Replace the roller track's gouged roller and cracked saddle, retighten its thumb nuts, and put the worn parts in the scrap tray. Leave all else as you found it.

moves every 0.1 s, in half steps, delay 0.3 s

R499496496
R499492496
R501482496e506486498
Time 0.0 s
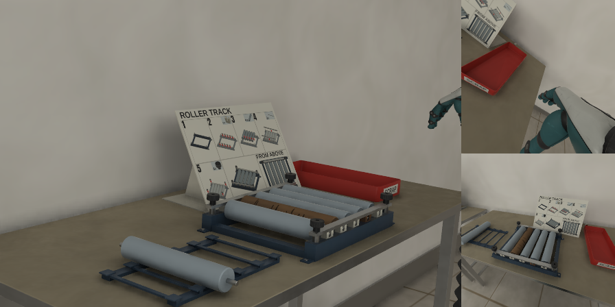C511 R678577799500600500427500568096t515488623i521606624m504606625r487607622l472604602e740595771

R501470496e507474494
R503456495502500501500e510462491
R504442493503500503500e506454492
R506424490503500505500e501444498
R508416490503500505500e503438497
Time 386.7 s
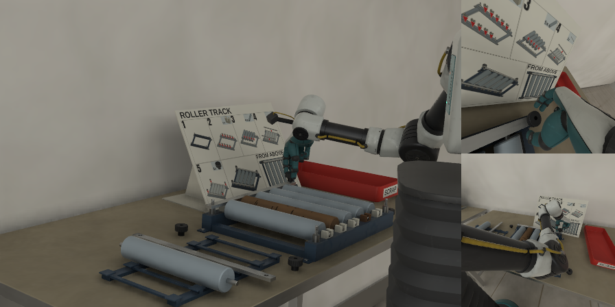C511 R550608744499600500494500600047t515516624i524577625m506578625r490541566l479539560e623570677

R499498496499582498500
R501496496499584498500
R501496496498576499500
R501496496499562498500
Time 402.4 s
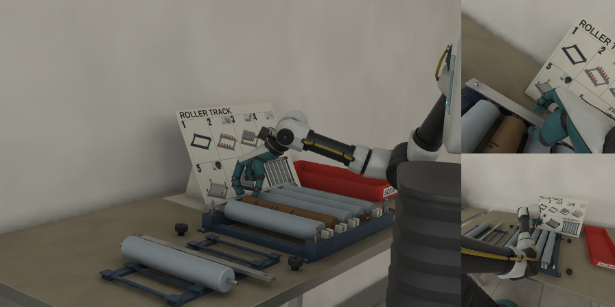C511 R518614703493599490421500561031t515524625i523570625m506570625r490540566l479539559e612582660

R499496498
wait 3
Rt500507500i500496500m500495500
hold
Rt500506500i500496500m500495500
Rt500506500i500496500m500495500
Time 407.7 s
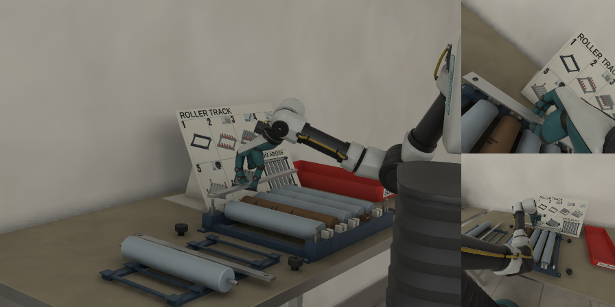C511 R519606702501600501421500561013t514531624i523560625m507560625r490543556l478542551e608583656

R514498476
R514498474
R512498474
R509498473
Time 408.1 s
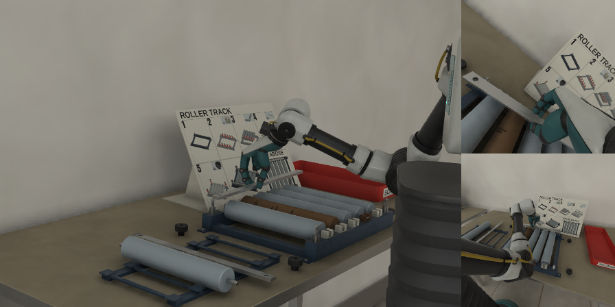C511 R522606698501600502421500561013t514531624i523560625m507560625r490543556l478542551e611585655

R507498473
R509498473
R509498473
R509498473
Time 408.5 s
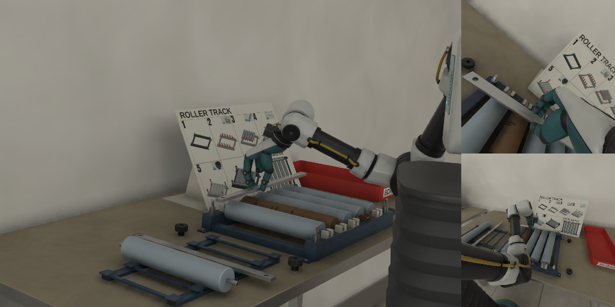C511 R524607693501600501421500561013t514531624i523560625m507560625r490543556l478542551e613587652

R508502475
R507506480498500501500
R505508488i496477490m498474483
R503508495
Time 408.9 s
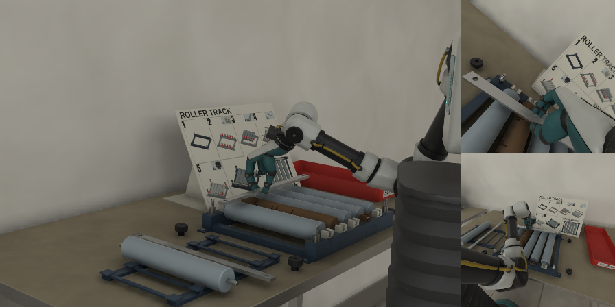C511 R525607688501600501421500561013t514531624i523560625m507560625r490543556l478542551e614589648

R501504498
Ri493480490
hold
hold
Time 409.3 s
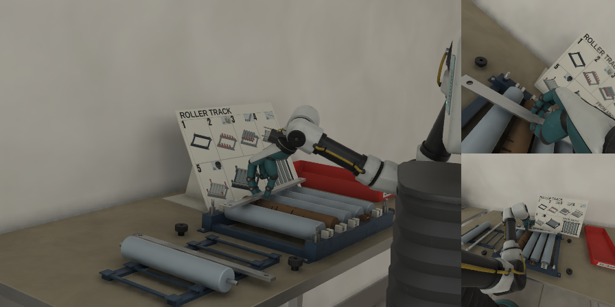C511 R526610687501600500421500561013t513531624i527558625m506560625r490543556l478542551e616590647

Rt505526490i497489496m499485492
Rt500499500i501499500m501500500
Rt500498500i502502500m500502500
Rt500497500i501504500m500504500
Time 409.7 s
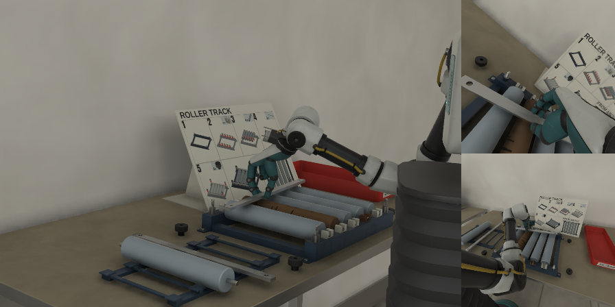C511 R526610687501600500421500561013t513531624i526558625m506560625r490543556l478542551e616590646

Rt500493500i501511500m499510500r500499502l500499501
R501498498t501491500i499513500m500511500r500498506l501498505
Rt502494500i498509500r500499504l500499503
Ri497504500r500499503l501498505
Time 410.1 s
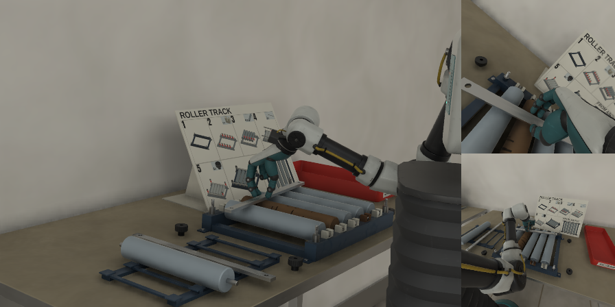C511 R526610687501600500421500561019t513528624i527561625m506563625r490543556l478542551e616590646

Rr500499505l500500503
hold
Rr500500504l500500502
Ri499500501
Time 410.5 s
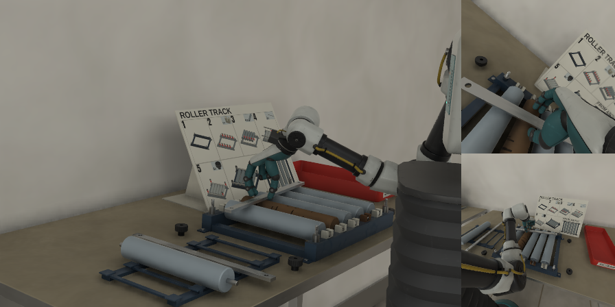C511 R526610687501600500421500561037t515520624i525572625m506573626r490541561l478540556e616590646

hold
Rt500501500l500500501
hold
Rl501499501
hold
Ri500498499m500499499
R502496501500498500500t501505500i500496499m500497499l500500499
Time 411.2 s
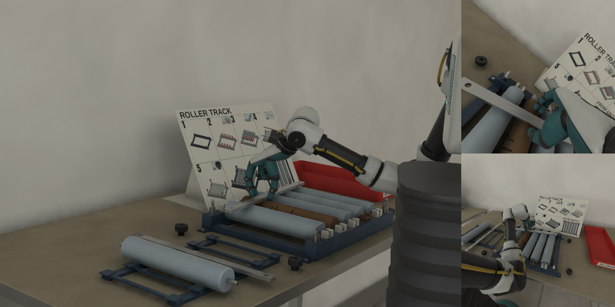C511 R526610687501600500421500561036t515521624i524572626m506573626r490540566l479539560e616590646

R506496507500496500500t500500501i500499500m500499500l500501500
R512496515501492502500t501507499i500496500m500496500r500500499l500500499
R518498522501490502500t500499500i500501500m500500501r500500501l500500501
R521498523500488500500
R518498520498488501500i500503500r500500501
R511502511
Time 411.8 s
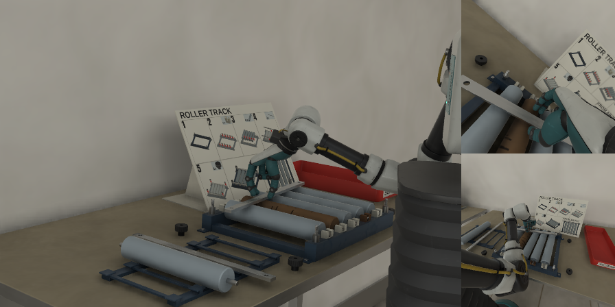C511 R527610688501600500420500560031t515524624i524570625m506571625r490540566l479539559e618589649

R505506505
hold
hold
hold
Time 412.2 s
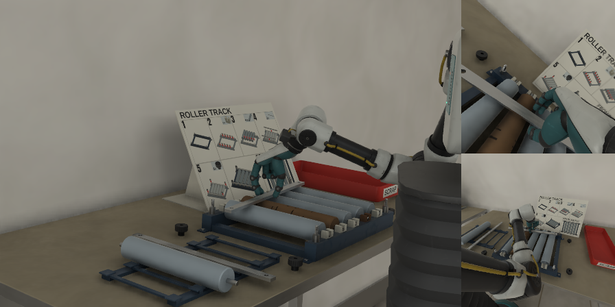C511 R531610692500600500416500554033t515523624i524571625m506571626r490540567l479539560e625586657

hold
Rt500505500i500496500m500494499
hold
Rt500505500i500496500m500494500
Rt500504500i500496500m500495500
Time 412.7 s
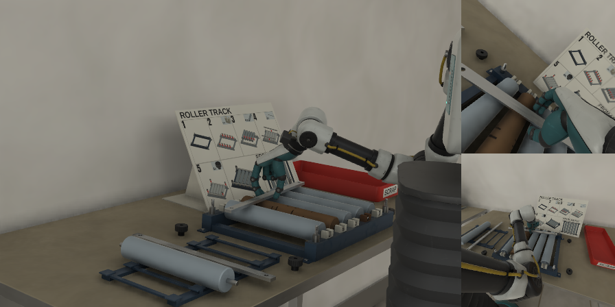C511 R531611692500600500416500554033t515523624i524571625m506571626r490540567l479539560e625586657

Rt500503500i500496500m500496500
Rt500504500i500496500m500495500
Rt500504500i500496500m500500499
Rt500499500i500496500m500501500
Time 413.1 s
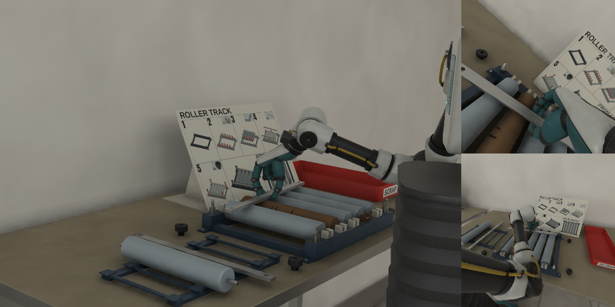C511 R531611693500600500416500554022t515528624i524566625m506564625r490540567l479539560e625586657

Rt500501500i500499500m500499500
Rt501513496i499495498m499492497r500500498l500500499
Rt503527490i498489496m499486494r500500497l500500497
Rt504535484i498484493m499483491r500500497l501500497
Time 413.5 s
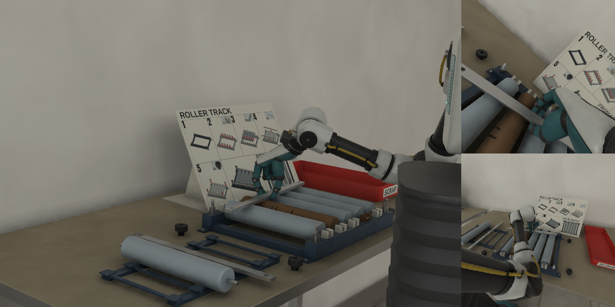C511 R531611693500600500416500554018t515529625i524562626m506563625r490540567l479539560e625586657

Ri498484494m499483492r500500497
Rt504533485r500500497l501501497
R501490498r500500497
R501482498r500500497l500500498
R499470498r500500497l500500498
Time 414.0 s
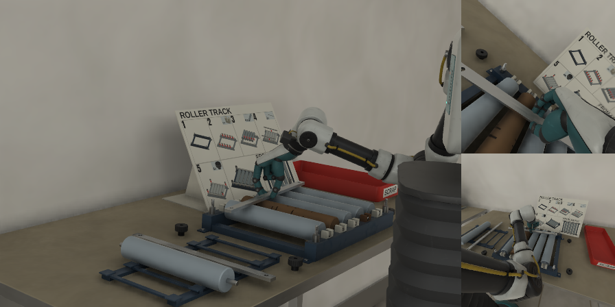C511 R531611692500600500416500554014t515532624i524561625m506561625r490540563l479539557e625586657

R499460498
R499456498t503532485r500501497l500501498
R499456496
R499464496
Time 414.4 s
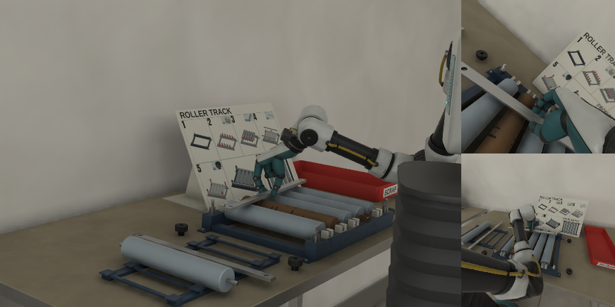C511 R531609692500600500416500554014t516532624i524561625m505561625r490540560l479540554e625585658

R499470498r500501499l500501499
hold
R499490498
Ri497483493r499502499
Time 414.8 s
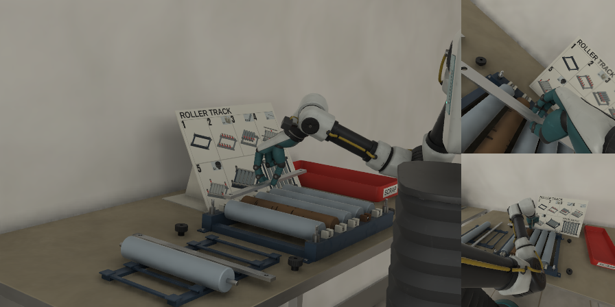C511 R531602692500600500416500554014t515533624i524562625m505561625r490541557l479541552e624584661

hold
hold
R497494488502494499500
R492494477502488499500
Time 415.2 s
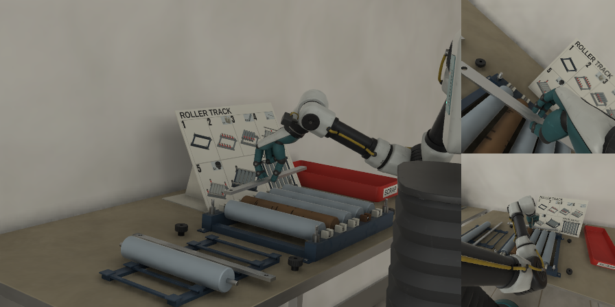C511 R531600692500600500416500554014t515533624i524562625m505561625r490543556l478542551e623583662

R488492464500480500500
R484492455500476500500
R482492449500472500500
R482492447500472500500
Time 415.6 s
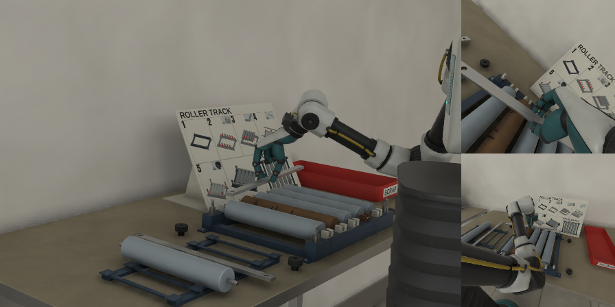C511 R530600690500600500413500549014t515533624i524561625m505561625r490543556l478542551e622584660

R482492449500472500500
R482492449498472501500
R482492449498472501500
R482492449500472500500
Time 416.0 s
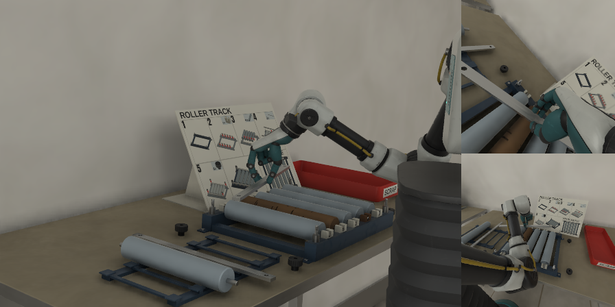C511 R526599681500600500406500533014t515533624i524561625m505561625r490543556l478542551e619586656

R482492449500472500500
R482492449500472500500
R482492449501472502500
R482494449500472500500
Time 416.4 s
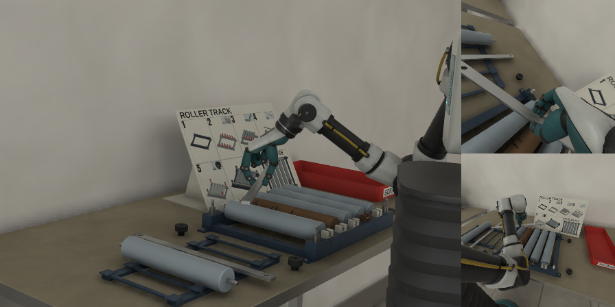C511 R523599672500600500401500515014t515533624i524561625m505561625r490543556l478542551e614588650

R482494449500472500500
R482496449500472500500
R483498451500472500500
R481498451498472501500
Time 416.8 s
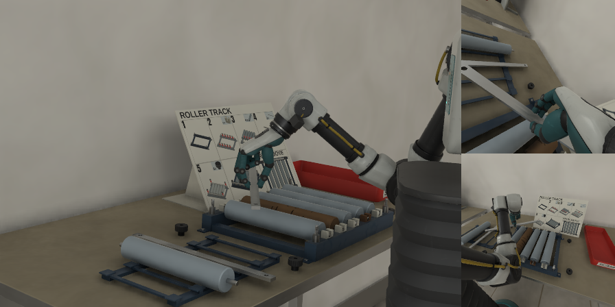C511 R519598662500600500400500497014t515533624i524561625m505561625r490543556l478542551e609589644

R481498451498472501500
R481500451500472500500t502532486
R481502451500472500500
R481504451500472500500
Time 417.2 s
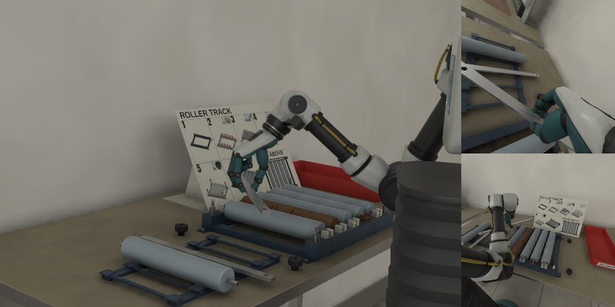C511 R516598653500600500402500478014t515533624i524561625m505561625r490543556l478542551e603589637

R481506453500472500500
R481506453500472500500
R481504453501472502500
R481502453501472502500
